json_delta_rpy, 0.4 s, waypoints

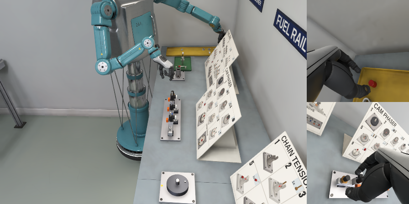R 400 -171 1022, 0 0 -100, 100 0 0, 22, tips 15 21 124, 15 73 125, 6 43 74. L 391 674 928, 0 0 -100, -25 -97 1, 21, tips 15 -22 125, 15 -73 126, 6 -44 74. Base. Camera 1055 -1154 1704, -50 64 -58, 81 58 -6

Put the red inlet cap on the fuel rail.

{"right": {"position": {"x": -0.8, "y": -0.5, "z": 0.0}, "rotation": {"roll": -0.2, "pitch": 0.0, "yaw": -0.1}, "thumb": {"thumb_x": 0.4, "thumb_y": 1.1, "thumb_z": 0.2}, "index": {"index_x": -0.1, "index_y": -0.2, "index_z": 0.0}, "middle": {"middle_x": 0.0, "middle_y": 0.1, "middle_z": 0.2}}, "left": {"position": {"x": 0.0, "y": 0.0, "z": -40.0}, "rotation": {"roll": -0.3, "pitch": -0.2, "yaw": -0.5}, "grip": 0.10, "thumb": {"thumb_x": 0.1, "thumb_y": -8.0, "thumb_z": 0.0}, "index": {"index_x": 0.1, "index_y": 9.8, "index_z": 0.1}, "middle": {"middle_x": -0.1, "middle_y": -0.2, "middle_z": 0.2}}, "base": {"forward": 0.0, "left": 0.6, "turn_left": 0.0}}
